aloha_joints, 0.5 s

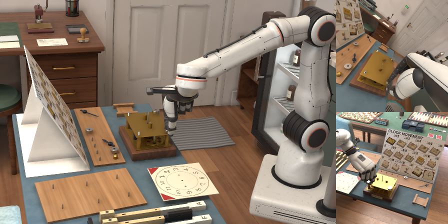R joints -41 0 112 -72 99 85, 480 158 102, 4 -8 -100, 45 -89 9, 6, tips 19 47 176, 22 86 178, 9 64 89, -15 61 80, -31 59 73. Torso joints 345. Base. Camera 71 1614 913, 25 -86 -45, -95 -31 7
[-0.717, 0.008, 1.951, -1.249, 1.730, 1.480, 0.05, 0.019, 0.047, 0.176, 0.022, 0.086, 0.178, 0.009, 0.064, 0.089, -0.015, 0.061, 0.080, -0.031, 0.059, 0.073, 0.345, 0.000, 0.000, 0.000]

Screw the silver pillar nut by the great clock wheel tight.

[-0.694, 0.117, 1.827, -1.260, 1.919, 1.534, 0.00, 0.024, 0.072, 0.168, 0.026, 0.063, 0.169, 0.009, 0.063, 0.089, -0.015, 0.061, 0.079, -0.030, 0.059, 0.073, 0.345, 0.000, 0.000, 0.000]
